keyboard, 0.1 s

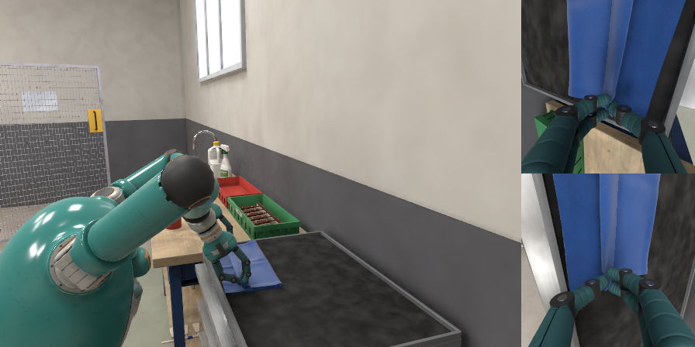R -63 474 948, 46 88 13, 84 -48 26, 0, tips 0 -8 145, 12 5 147, -12 6 147. L -128 471 1224, 47 87 16, -83 49 -26, 0, tips 0 8 146, 12 -5 147, -12 -5 147. Camera 1469, 0 19 98, 100 2 0

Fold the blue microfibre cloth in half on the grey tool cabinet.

R> r1 thumb 0 -16 6 index 0 15 4 middle 0 15 4 L> thumb 0 17 6 index 0 -15 4 middle 0 -15 4
